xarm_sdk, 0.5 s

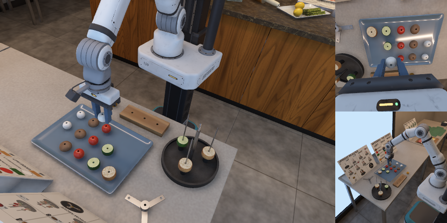R 596 117 164, 0 0 -100, 11 -99 0, 31. Base. Camera 931 534 708, -63 -35 -70, -57 82 10
arm.set_servo_cartesian([595.6, 116.6, 164.1, 179.9, -0.1, 6.1])
arm.set_gripper_position(242)
base.move(0.0, 0.0, 0.0)

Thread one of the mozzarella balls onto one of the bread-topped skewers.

arm.set_servo_cartesian([548.2, 206.8, 210.3, 180.0, 0.0, 6.1])
arm.set_gripper_position(217)
base.move(0.2, 0.0, 0.0)
